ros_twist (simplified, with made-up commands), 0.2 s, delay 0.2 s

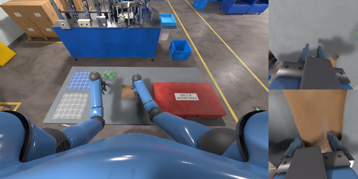R 549 -19 837, 0 0 -100, 100 0 0, 94. L 521 280 902, 3 0 -100, 94 -34 3, 30. Base. Head 0 58. Camera 99 0 1616, 53 0 -85, 0 -100 0

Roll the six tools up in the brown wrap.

right_twist: {linear: {x: 0.001, y: 0.000, z: -0.025}, angular: {x: 0.00, y: 0.00, z: 0.00}}
right_gripper: {position: 0.094}
left_twist: {linear: {x: 0.000, y: 0.000, z: 0.000}, angular: {x: 0.00, y: 0.00, z: 0.00}}
left_gripper: {position: 0.030}
cmd_vel: {linear: {x: 0.000, y: 0.000}, angular: {z: 0.00}}
head: {pan: 0.00, tilt: 0.00}
